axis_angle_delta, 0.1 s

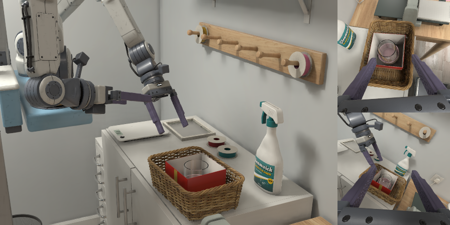R 443 -387 349, 90 34 -29, 41 -87 26, 80. L 600 -265 212, 17 -59 -79, -96 -27 0, 79. Camera 127 -1353 663, 37 87 -33, 92 -39 0

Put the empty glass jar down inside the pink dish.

done
